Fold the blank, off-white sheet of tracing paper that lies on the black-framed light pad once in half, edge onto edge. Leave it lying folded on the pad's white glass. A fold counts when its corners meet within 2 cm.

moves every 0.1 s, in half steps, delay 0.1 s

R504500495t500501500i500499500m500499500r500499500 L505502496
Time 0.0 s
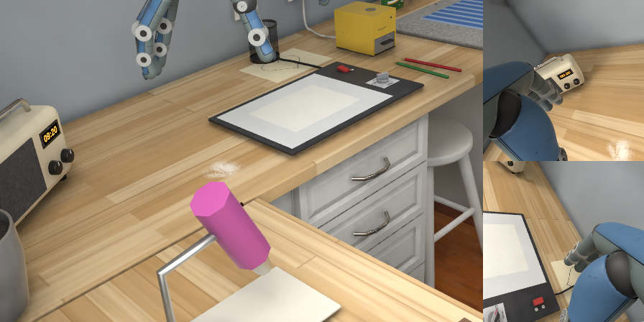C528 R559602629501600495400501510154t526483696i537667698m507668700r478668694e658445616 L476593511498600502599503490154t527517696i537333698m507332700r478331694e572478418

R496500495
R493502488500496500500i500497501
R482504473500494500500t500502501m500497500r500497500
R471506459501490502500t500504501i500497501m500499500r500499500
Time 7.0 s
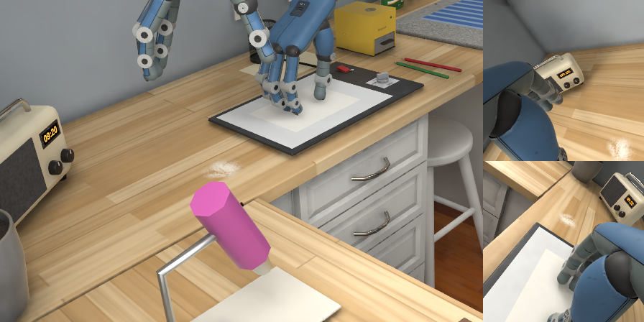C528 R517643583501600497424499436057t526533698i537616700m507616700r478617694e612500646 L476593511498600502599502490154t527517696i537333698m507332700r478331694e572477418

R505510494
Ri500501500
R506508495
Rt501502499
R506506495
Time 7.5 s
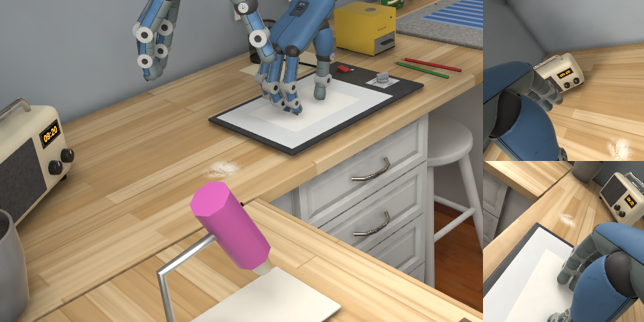C528 R517643583502600497424499436057t526533698i537615700m507616700r478617694e612500646 L476593511498600502599502490154t527517696i537333698m507332700r478331694e572477418

Rt501502499
Ri499501500
hold
hold
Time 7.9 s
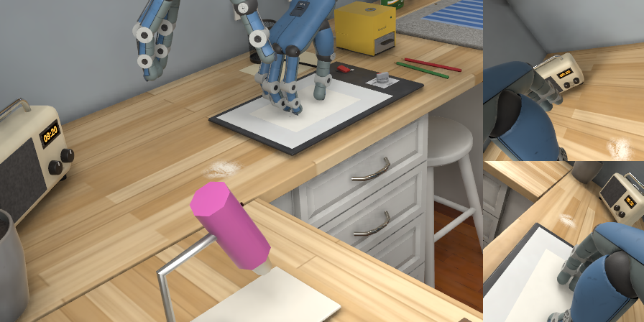C528 R517643583501600497424499435056t526534697i537615700m507616700r478617694e612500647 L476593511498600502599502490154t527517696i537333698m507332700r478331694e572477418

Ri500499500m500499500r500495500
R505506494t501508499i500495499m500497499r500494500
Rt501516498i500491499m500495499
Rt501520496i500489498m500494498r500497500
Rt501522495i500487497m500493498r500497500
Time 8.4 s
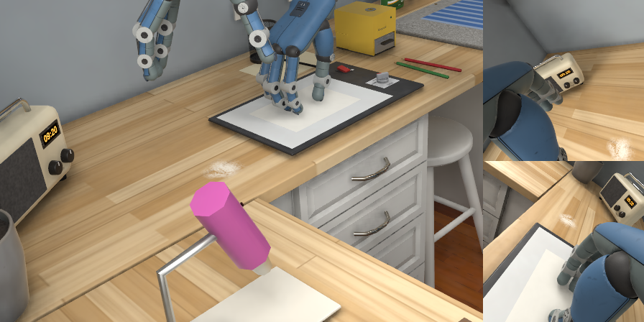C528 R517644583501600496424499436037t527548696i537610699m507611699r478611694e612500646 L476593511498600502599502490154t527517696i537333698m507332700r478331694e572477418

R506506495t499490502i500502501m500501501r500502500
R506506495t499487504r500498500
Rt499484504i500508503m500502502r500501500
R505508494t500495501i500504501m500501500r500496500
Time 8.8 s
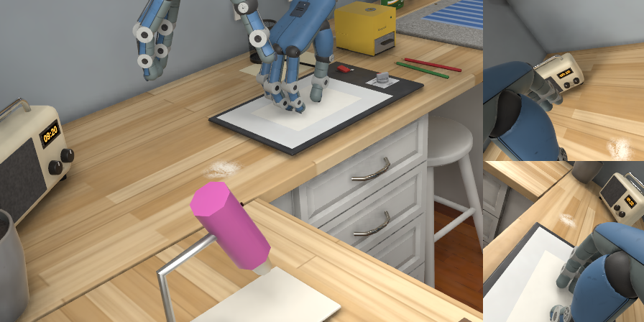C528 R517644583501600497424499436039t527545697i537608699m507611699r478610694e612500646 L476593511498600502599502490154t527517696i537333698m507332700r478331694e572477418

Rt500505500i500498500m500497500r500496500
Rt501512498i500494499m500495499
R505508494t501514498i500494499m500495499
R505506494t501518496i500490498m500494499r500498500
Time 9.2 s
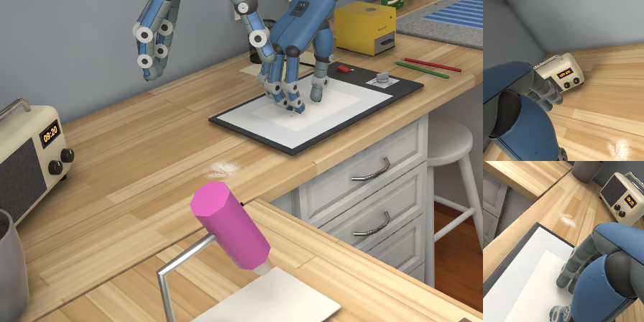C528 R517644583501600497424499436031t527550696i537606699m507608699r478606694e612500646 L476593511498600502599502490154t527517696i537333698m507332700r478331694e572477418

Rt499490502i500501501m500500501r500502500
Rt499489503i500504501m500502501r500498500
R508506497t499487503i500502501m500500501r499500500
R506508495t500496501i500502501m499500500r500496500
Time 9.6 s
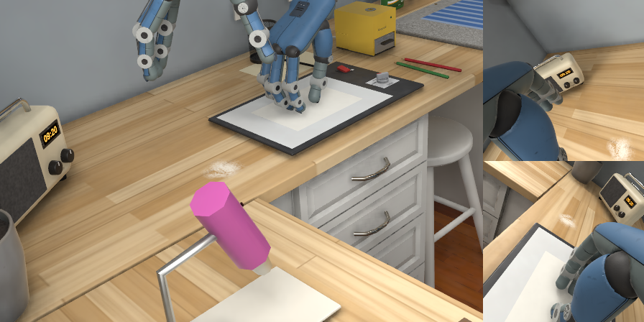C528 R517644583501600496424499436030t527550697i537605699m507607699r478605694e612500647 L476593511498600502599502490154t527517696i537333698m507332700r478331694e572477418

Rt500507499i500495499m500496499r500497500
Rt501517496i500490498m500494498r500496500
R506508495t502521494i500488497m501493498
Rt502522493i500487496m500493498r500498500
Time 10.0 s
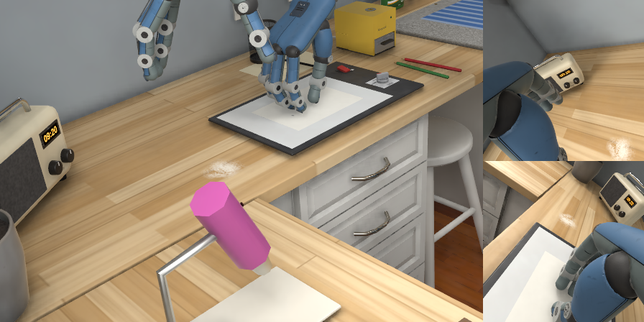C528 R517644583501600496423499436016t527559695i537600698m507602698r478601694e612500646 L476593511498600502599502490154t527517696i537333698m507332700r478331694e572477418

Rt501511497i500491498r500497500
Rt500501501i500497500m500498500
Rt500499501i500498500m500499500r500497500
R505504494t498481506i500508503m500504503r500499500
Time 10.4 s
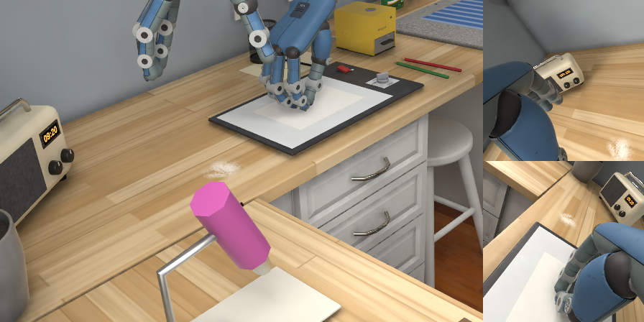C528 R517644583501600497424499436000t529570692i537592697m507596697r478598694e612500646 L476593511498600502599502490154t527517696i537333698m507332700r478331694e572477418

R505506494t498486505i500507502m500504502r500498500
Rt499496502i500503501m500501501
Rt501513496i500495499m500497499
Rt502523492i500488497m500493498r500499500
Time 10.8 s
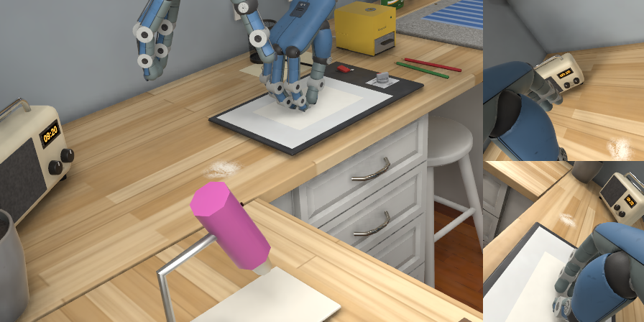C528 R517644583501600497424499436010t527561696i537596698m507599699r478596694e612500646 L476593511498600502599502490154t526517696i537333698m507332700r478331694e572477418

Rt502520493m500494498
Rt501512496i500490497m500495499r500498500
Rt501510496i499490497m500497499r500498500
R504500492501500502500t501510496i499489496r500498500 L505502496
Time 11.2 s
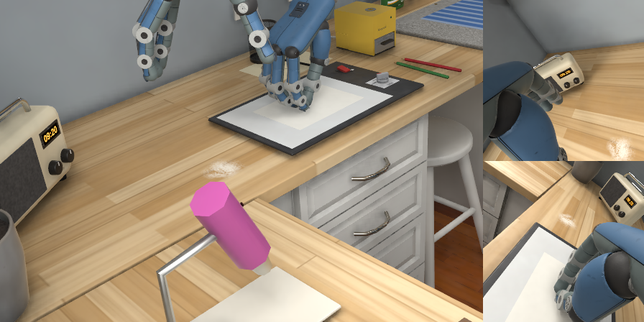C528 R517644583501600496423498436000t528575692i537593698m507592697r478595694e612500646 L476593511498600502599502490154t526517696i537333698m507332700r478331694e572477418

Rt501511496i499488497m500498500r500498500 L505502496
Ri500488496m500498500r500498500
Ri500488496r500498500
R505502494t502513495i500487496m500498500r500498500
R505498494t499482506i500502502m500504503r500502500
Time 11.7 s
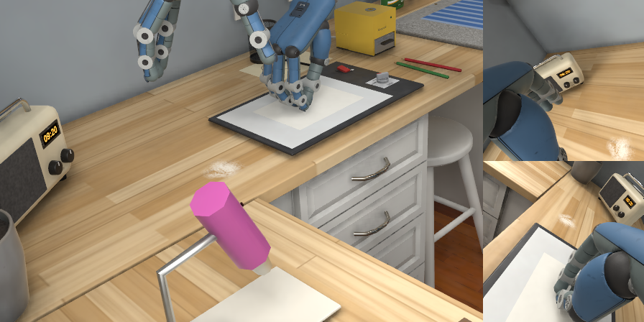C528 R517644583501600496423498436000t528575692i537592698m507589697r478592694e612500646 L476593511498600502599502490154t527517696i537333698m507332700r478331694e572477418

R505492494504500499500
R505486494t499476505i500510502m500512503r500510500
R505484496t499482501i500515501m500512501r500511500
R506486501t500493500i500505500m500505500r500505500
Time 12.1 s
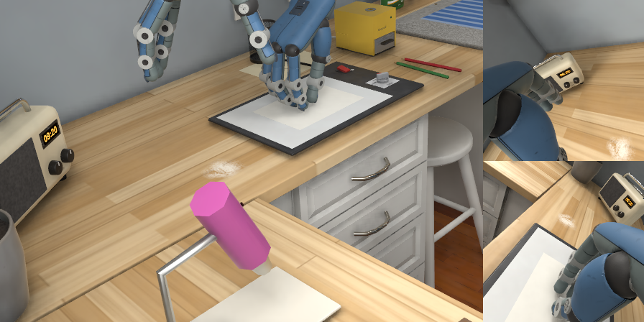C528 R517642583501600497423499436017t527554698i537598700m507597700r478598694e612499646 L476593511498600502599502490154t527517696i537333698m507332700r478331694e572477418

R506492508t500490500i500507499m500508500r500509500
R507496510t500496500i500501499m500504500r500504500
R507498512t500488500i500511500m500512500r500512500
R508502511t500496500i500503500m500504500r500503500
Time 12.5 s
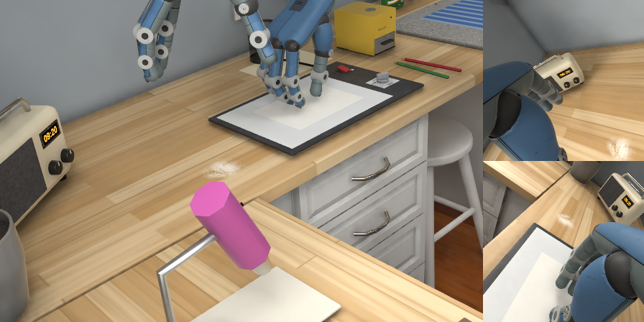C528 R517641585502600497423500436038t526543698i537607700m507607700r478608694e615499648 L476593511498600502599502490154t527517696i537333698m507332700r478331694e572477418

R509504508t500489500i500510500m500510500r500510500
R508508504t500485500i500515500m500515500r500515500
R506510501t500477500i500523500m500519500r500517501
R505510496m500517500r500517500
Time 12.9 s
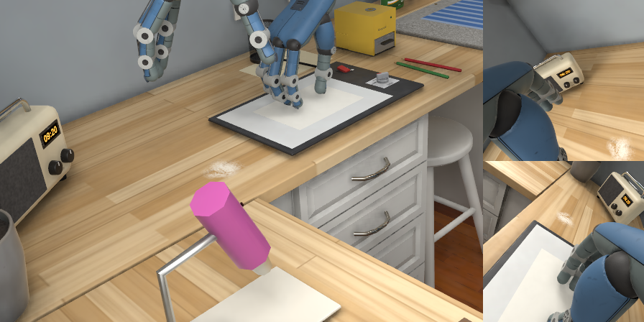C528 R518642587501600497423499436072t526526698i537624700m507624700r478624694e616501650 L476593511498600502599502490154t527517696i537333698m507332700r478331694e572477417

R504506495
hold
hold
hold
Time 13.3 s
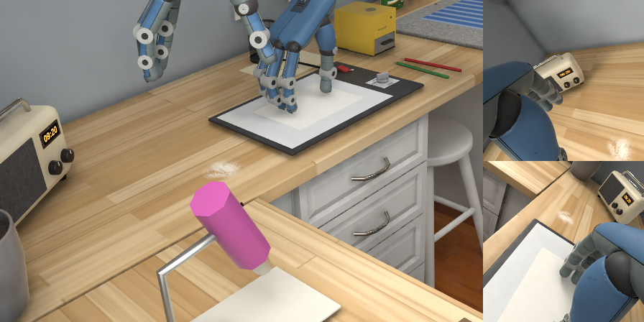C528 R518642587502600497423499436091t526516698i537633700m507633700r478634694e616501650 L476593510498600502599502490154t527517696i537333698m507332700r478331694e572477418

hold
R504502495
R504504495
R504508495
R504510495
R505510494
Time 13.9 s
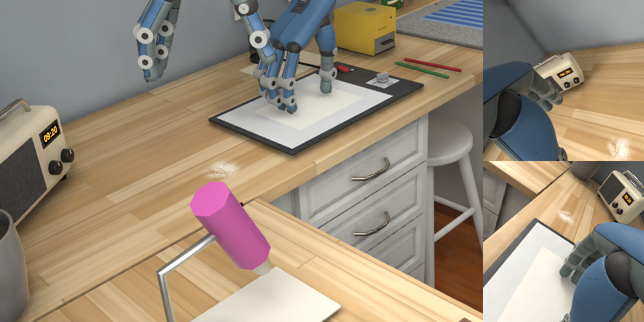C528 R518643587502600497423499436092t526516698i537633700m507633700r478634694e615502650 L476593511498600502599502490154t527517696i537333698m507332700r478331694e572477418

R505510494
R505510494m500501500
hold
R505508494m500502500
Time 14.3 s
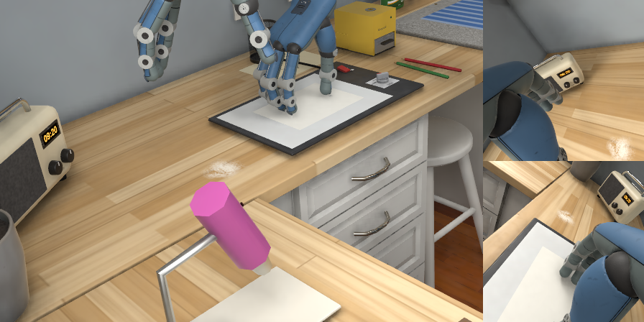C528 R518643587501600497423499436091t526515698i537633700m507633699r478634694e615502650 L476593511498600502599502490154t527517696i537333698m507332700r478331694e572477418

R506506495
Ri500502500
Rt501501500m500502500
Rt501502500i500499500m500500501r500494500
Rt501507500i500496500m500498500
Rt501511500i500494500m500497500
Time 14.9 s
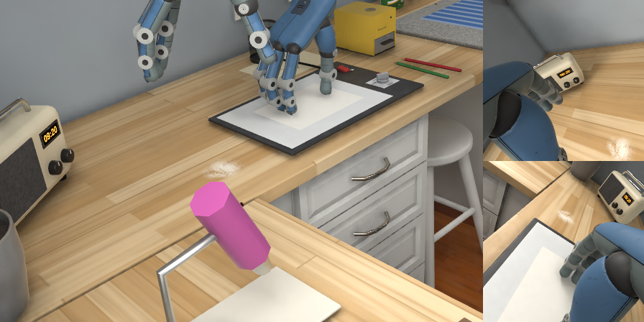C528 R518643587501600497423499436092t526515698i537633700m507634699r478633694e615502650 L476593511498600502599502490154t527517696i537333698m507332700r478331694e572477418

Rt501512500i500493500m500496500r500497500
Rt500511500i500493500
Rt500509500i500492500m500496500r500496500
R506508495t500508499i500492499m500496499r500496500
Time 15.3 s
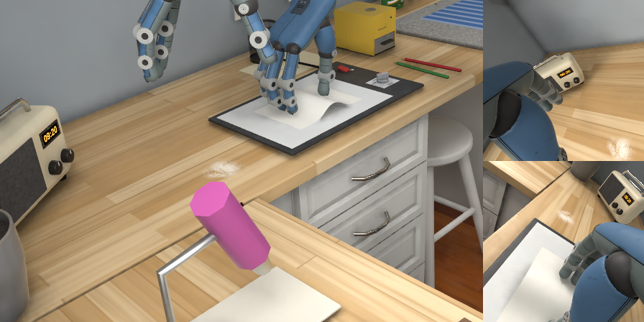C528 R518643587501600497423499436080t527524698i537629700m507630699r478628694e615502650 L476593510498600502599502490154t527517696i537333698m507332700r478331694e572477418

Rt500506499r500495500
R506506495t500507499i500493500m500496500r500495500
Rt500504499i500496500
Rt500506499i500494500m500496500r500497500
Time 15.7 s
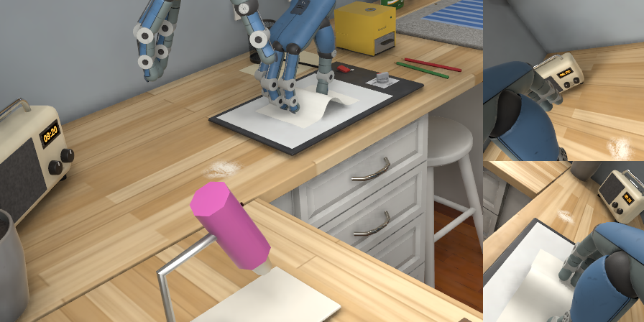C528 R518643587501600497423499436071t527529697i537624699m507626699r478622694e615502650 L476593511498600502599502490154t527517696i537333698m507332700r478331694e572477418

R508508497t500502500m500497500r500497500
Rr500497500
Rt500502500i500494500m500498500r500497500
Rt500498501i500497500
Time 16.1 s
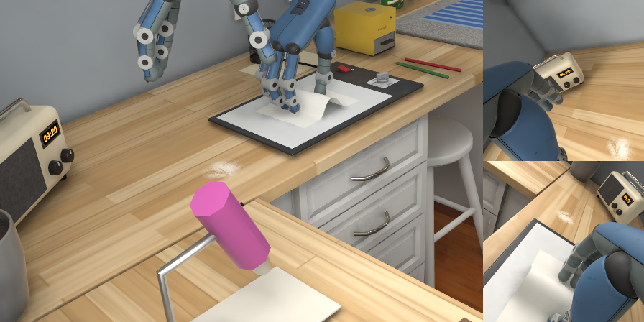C528 R517643587501600497423499436063t527533697i537622699m507621699r478618694e615502650 L476593510498600502599502490154t527517696i537333698m507332700r478331694e572477418

Rt500496501r500498500
Rt500499501i500496500
Rt500503500i500494500m500498500r500498500
Rt500507499i500492499m500497500
Rt500508499i500491499m500496500
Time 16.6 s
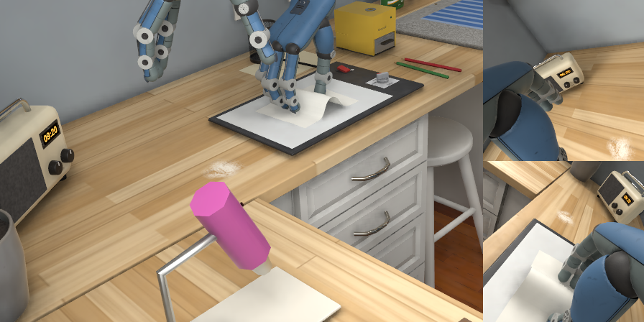C528 R517643587501600497423499436061t527533698i537621700m507620699r478615694e615502650 L476593510498600502599502490154t527517696i537333698m507332700r478331694e572477418

Rt500508499i500491499m500497500r500498500
R508506497t500507499i500493499m500497500r500498500
Rt500506499i500493499m500497500r500497500
Rt500505500m500497500r500497500
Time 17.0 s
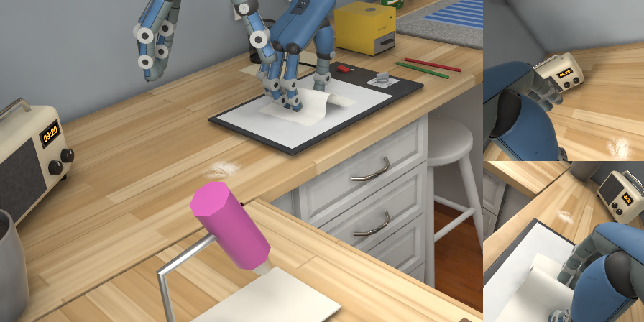C528 R517644587501600497423499436049t527541697i537615699m507616699r478613694e615502650 L476593511498600502599502490154t527517696i537333698m507332700r478331694e572477418

R508508497t500504500i500494500m500497500r500497500
Rt500504500i500494500m500497500r500497500
Rt500504500i500495500m500497500r500497500
Rm500497500r500497500
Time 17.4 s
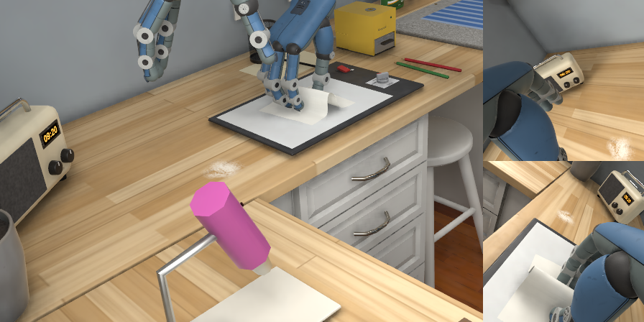C528 R517643587501600497423499436041t527544697i537610699m507612699r478609694e615502650 L476593510498600502599502490154t527517696i537333698m507332700r478331694e572477418

Rt500501500r500497500
Rt500499500r500497500
Ri500497500
Rt500498500i500498500r500498500
Rt500497500
